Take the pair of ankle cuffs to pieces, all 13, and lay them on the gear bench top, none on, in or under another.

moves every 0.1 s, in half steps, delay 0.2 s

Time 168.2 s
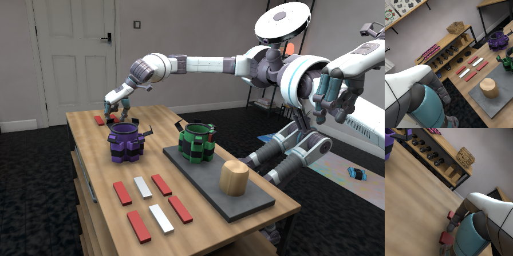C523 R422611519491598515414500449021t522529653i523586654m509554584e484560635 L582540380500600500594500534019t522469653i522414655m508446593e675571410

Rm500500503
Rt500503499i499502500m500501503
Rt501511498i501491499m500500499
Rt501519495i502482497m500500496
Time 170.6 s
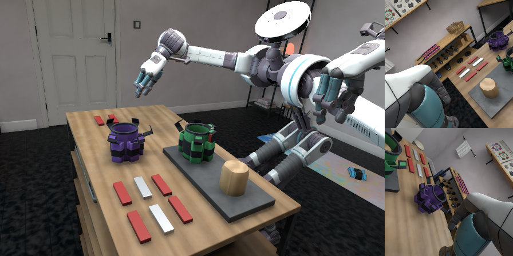C523 R457571499462592503471491405024t521527653i522589654m509554593e484542636 L582540380500600500594500534019t522469653i522414655m508446593e676571410

R580496455501470507500
R584496457501470507500
R582492458502472509500
R581494460502472509500e501488463
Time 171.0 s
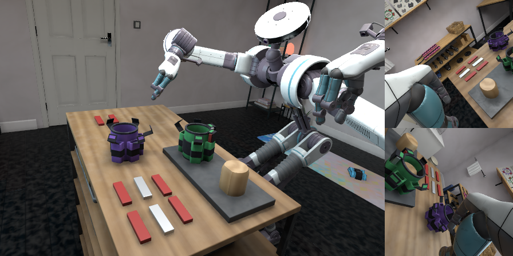C523 R475569488456589494495492400024t521527653i522589654m509554593e483541628 L582540380500600500594500534019t522469654i522414655m508446593e675571410

R578496459504470507500
R581500460502470506500
R582504458501472507500
R582504458501474507500e502492452
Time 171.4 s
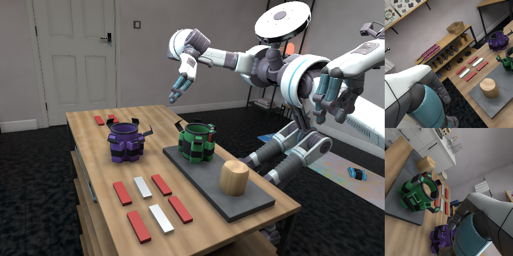C523 R492567479452587487517494402024t521527653i522589654m509554593e483539619 L582540380500600500594500534019t522469653i522414655m508446593e676571410

R581504457502476506500 Le504498502
R578508457502478506500e505494447
R577506458499480506500
R575522462501480504500
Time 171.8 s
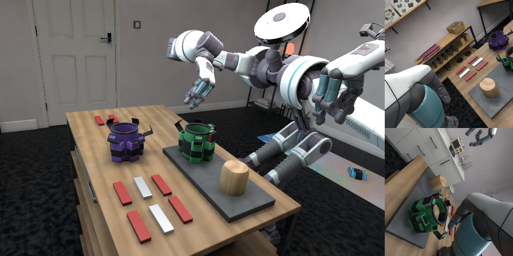C523 R509568470450584479535497406024t521527653i522589654m509554593e484536609 L582540380500600500594500534019t522469653i522414655m508446593e676570410

R568512460501482504500
R560520466501484504500
R545524473500488503500
R526530481501492502500e505510478
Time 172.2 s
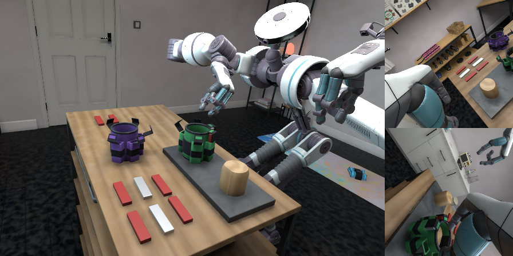C523 R524571461450583473547499412024t521527653i522589654m509554593e486538597 L582540380500600500594500534019t522469653i522414655m508446593e676571410

R508532488
R499530493
R497532497
R497524500
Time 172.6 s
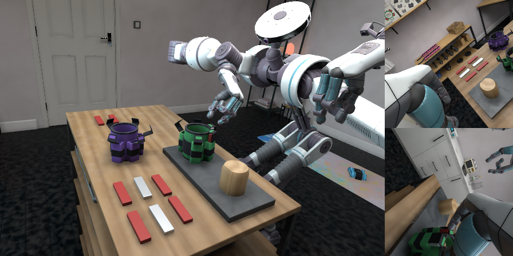C523 R529576458450582471551501414024t521527653i522589654m509554593e486539594 L582540380500600500594500534019t522469653i522414655m508446593e676570410

R497516500
R498508501
hold
hold
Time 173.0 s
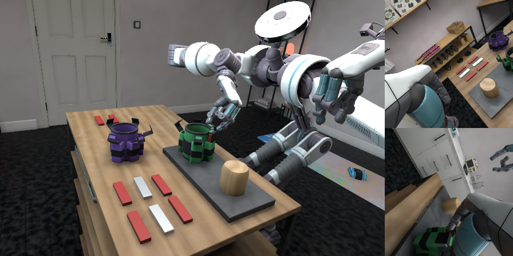C523 R528581457451582471551500414024t521527653i522589654m509554593e486543594 L582540380500600500594500534019t522469653i522414655m508446593e676571410

Ri499502500
Rt500504500i500498500
Rt500505500
hold
Rt500504500i500497500
Rt500503500
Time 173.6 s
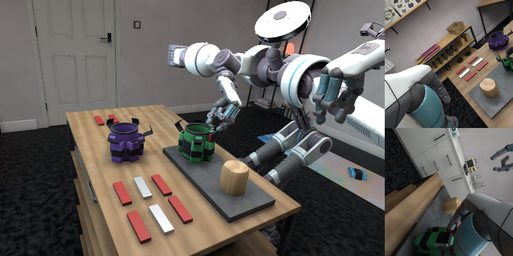C523 R528582457451582471551500414021t521529653i522588654m509554593e486543594 L582540380500600500594500534019t522469653i522414655m508446593e676571410

Rt500503500i500497500
Rt500503500i500497500
Rt500503500
Rt500503500i500497500
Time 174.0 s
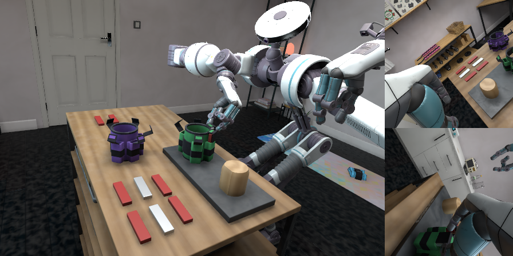C523 R528582457451582471551500414015t521534653i523585654m509554593e486543594 L582540380500600500594500534019t522469653i522414655m508446593e676571410

Rt500499500
Rt500498500i500497501
Ri500497501
Ri500496500
Rt500501500i500498500
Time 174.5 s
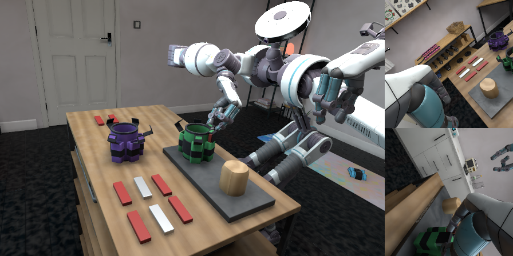C523 R528582457451582471551500414013t521534653i523582655m509554593e486543594 L582540380500600500594500534019t522469653i522414655m508446593e676571410

Rt501504499i501495498m500500499
Rt500508499i501492498m500500496
R500500500t501509498i502490497
R501500502i501491498m500500496
R504500502t500509498m500500496
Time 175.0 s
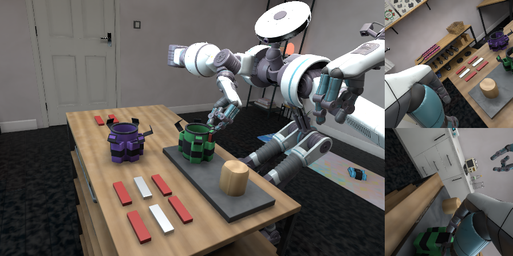C523 R528582457451582471551500414011t521536653i523579655m509554590e486543594 L582540380500600500594500534019t522469653i522414655m508446593e676571410

R507502505m500500496
R511502507t501508498m500500496
R513506510m500500496
R516508510
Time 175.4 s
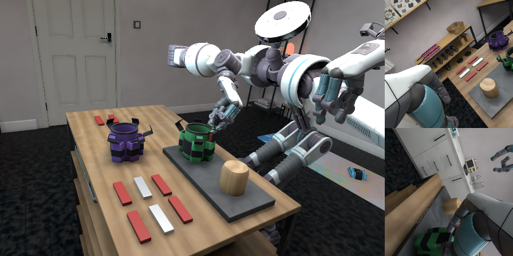C523 R529582458451582471551500414010t521536653i523579655m509554586e486544594 L582540380500600500594500534019t522469653i522414655m508446593e676571410

R516512510m500500496
R514514507
R512516505e498504501
R508518504m500501498
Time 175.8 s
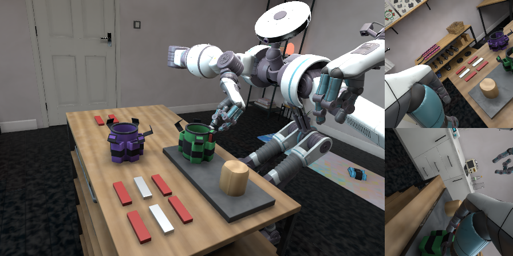C523 R533584460451582471551500414010t521536653i523579655m509554581e486545594 L582540380500600500594500534019t522469653i522414655m508446593e676571410

R504516502
R503512500
R500508500
hold
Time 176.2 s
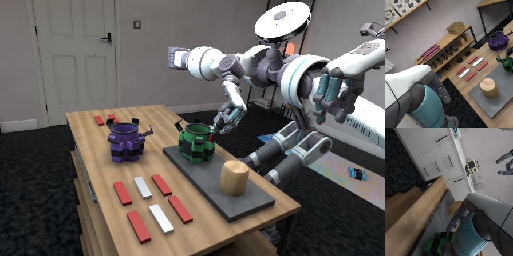C523 R534586461451582471551500414011t522536653i523579655m509555579e486546594 L582540380500600500594500534019t522469653i522414655m508446593e676571410

hold
R499502498
Rt500504499i500496499
Rt500499500i500501500
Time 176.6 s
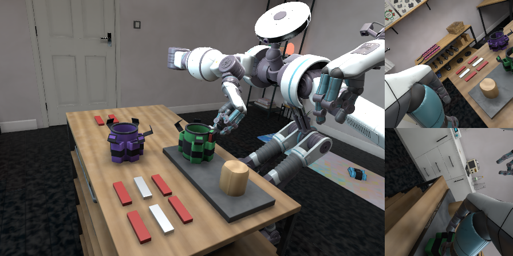C523 R534587461451582471551500414011t522536653i523579655m509555579e486547594 L582540380500600500594500534019t522469653i522414655m508446593e676571410

hold
Ri500501500
Rt500499500i500501500
Rt500498500i500502500
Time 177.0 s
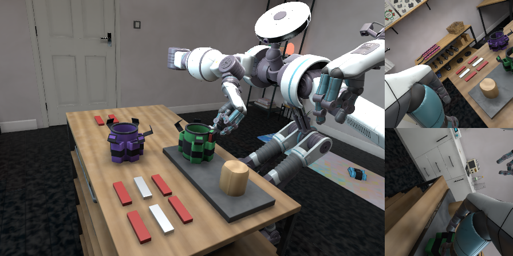C523 R534587461451582471551500414013t522534653i523581655m509555579e486547594 L582540380500600500594500534019t522469653i522414655m508446593e676571410

Rt500494500i499506500m500500501
Rt500493500i499506500m500499507
Rt500496500m500498509
Rm500498509
Ri500501500m500500507
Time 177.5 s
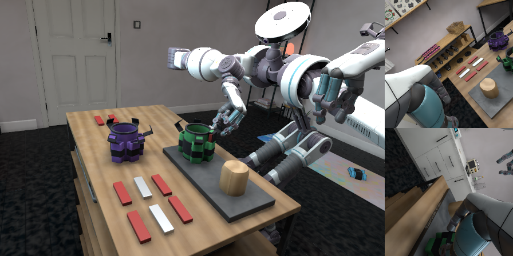C523 R534587461451582471551500414022t522528653i522586655m509555583e486547594 L582540380500600500594500534019t522469653i522414655m508446593e676571410

Rm500500503
Rm500501503
hold
R496498498
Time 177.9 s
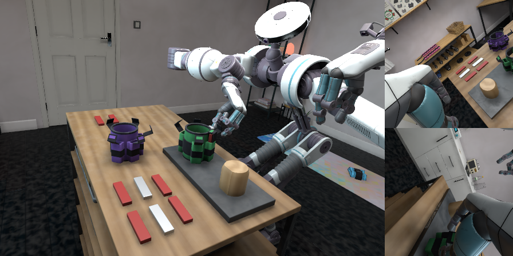C523 R534587461451582471551500414022t522528653i522588655m509554591e486547594 L582540380500600500594500534019t522469653i522414655m508446593e676571410

R491498495
R482496491
R480496488m499500501
R477494485
R476492483
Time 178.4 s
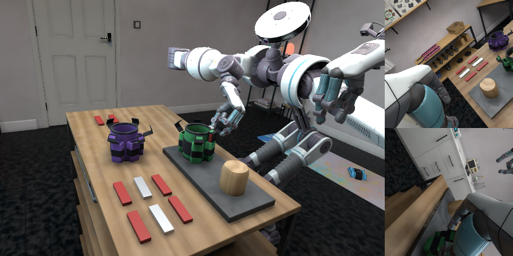C523 R532587459451582471551500414022t522528653i522588655m509554592e486546594 L582540380500600500594500534019t522469653i522414655m508446593e676571410

R477492485
R483494488
R489498493e500494503
hold
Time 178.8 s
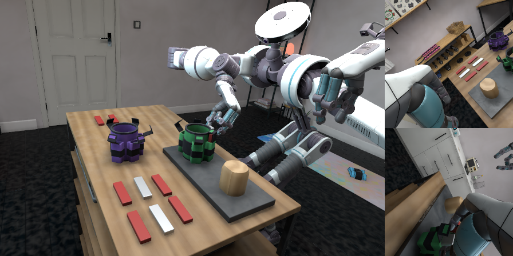C523 R527585456451582471551500414022t522528653i522588655m508554593e486546593 L582540380500600500594500534019t522469653i522414655m508446593e676571410

hold
hold
Ri500499500
Rt499503500i500496500
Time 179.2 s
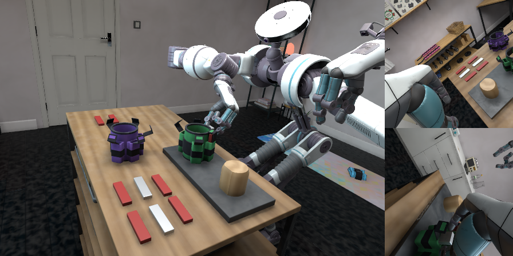C523 R526585456451582471551500414022t522528653i522588655m508554593e486545594 L582540380500600500594500534019t522469653i522414655m508446593e676571410

R501500502t500504500i501494500
Rt500504500
Rt500504500i500494500
Rt500503500i500495500
Rt500503500i500495500
